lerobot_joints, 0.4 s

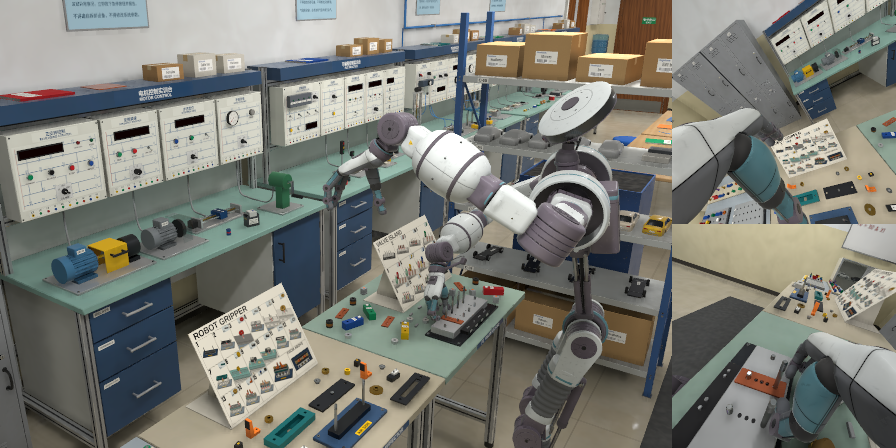R joints 63 45 -89 113 80 -43 -12, 417 -1 34, -27 6 -96, 23 97 0, 22, tips 25 29 134, 26 87 135, 9 55 88. L joints 24 100 14 101 97 -80 13, 530 598 644, 0 0 -100, -100 0 0, 119, tips 21 14 152, 30 -130 154, 6 -130 154. Torso joints 558. Base. Camera -56 2101 1169, 37 -86 -34, -92 -40 0
{"right_j1.pos": 63.1, "right_j2.pos": 45.3, "right_j3.pos": -89.3, "right_j4.pos": 113.1, "right_j5.pos": 79.9, "right_j6.pos": -43.3, "right_j7.pos": -12.3, "right_grip.pos": 19, "right_thumb_x.pos": 24.7, "right_thumb_y.pos": 28.7, "right_thumb_z.pos": 133.8, "right_index_x.pos": 25.6, "right_index_y.pos": 87.2, "right_index_z.pos": 134.8, "right_middle_x.pos": 8.6, "right_middle_y.pos": 55.2, "right_middle_z.pos": 88.4, "left_j1.pos": 24.2, "left_j2.pos": 99.6, "left_j3.pos": 13.7, "left_j4.pos": 100.7, "left_j5.pos": 97.1, "left_j6.pos": -79.7, "left_j7.pos": 12.9, "left_grip.pos": 100, "left_thumb_x.pos": 21.4, "left_thumb_y.pos": 13.5, "left_thumb_z.pos": 151.9, "left_index_x.pos": 29.9, "left_index_y.pos": -129.6, "left_index_z.pos": 153.6, "left_middle_x.pos": 5.7, "left_middle_y.pos": -130.1, "left_middle_z.pos": 154.5, "t1.pos": 557.7, "forward.pos": 0.0, "left.pos": 0.0, "turn_left.pos": 0.0}

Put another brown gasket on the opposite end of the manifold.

{"right_j1.pos": 63.4, "right_j2.pos": 45.5, "right_j3.pos": -89.0, "right_j4.pos": 113.6, "right_j5.pos": 80.0, "right_j6.pos": -43.7, "right_j7.pos": -11.9, "right_grip.pos": 18, "right_thumb_x.pos": 23.7, "right_thumb_y.pos": 28.7, "right_thumb_z.pos": 132.8, "right_index_x.pos": 25.6, "right_index_y.pos": 87.4, "right_index_z.pos": 134.7, "right_middle_x.pos": 8.6, "right_middle_y.pos": 54.1, "right_middle_z.pos": 92.5, "left_j1.pos": 24.2, "left_j2.pos": 99.6, "left_j3.pos": 13.7, "left_j4.pos": 100.7, "left_j5.pos": 97.1, "left_j6.pos": -79.7, "left_j7.pos": 12.9, "left_grip.pos": 100, "left_thumb_x.pos": 21.4, "left_thumb_y.pos": 13.5, "left_thumb_z.pos": 151.9, "left_index_x.pos": 29.9, "left_index_y.pos": -129.6, "left_index_z.pos": 153.6, "left_middle_x.pos": 5.7, "left_middle_y.pos": -130.1, "left_middle_z.pos": 154.5, "t1.pos": 557.8, "forward.pos": -0.1, "left.pos": -0.2, "turn_left.pos": 0.0}
